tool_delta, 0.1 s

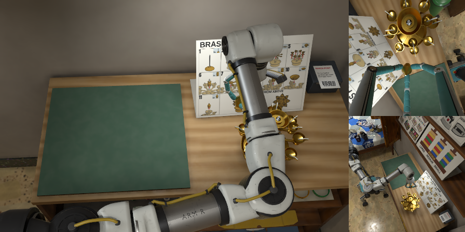R 231 929 683, -2 99 12, -79 6 -61, 24, tips 0 -19 198, 16 10 199, -15 9 198. Base. Camera 1183, 2 83 55, 100 -3 0

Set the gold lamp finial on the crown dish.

R561465472500500500485t500516495i480486491m520488492 B500500500
